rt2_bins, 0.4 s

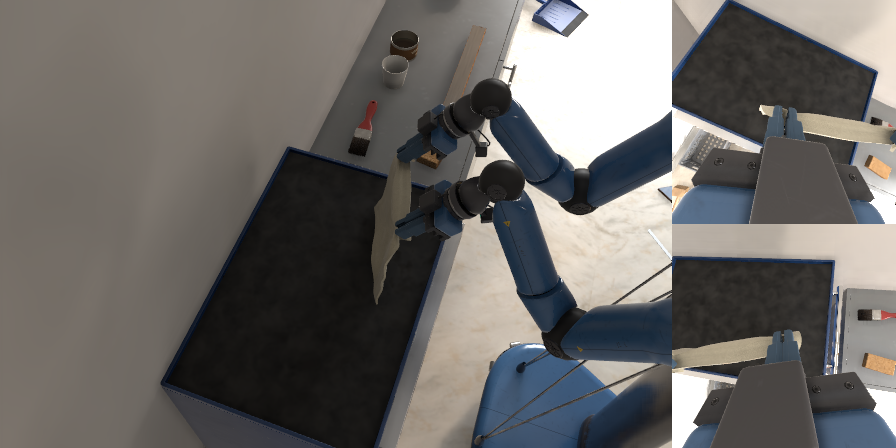R 615 -124 1205, 62 18 -77, 27 -96 0, 3. L 562 56 1207, 65 18 -74, 27 -96 0, 7. Camera 456 708 2212, 19 -51 -84, -94 -35 0

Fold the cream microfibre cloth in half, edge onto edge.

0 123 127 152 128 128 128 255 123 126 151 128 125 129 240
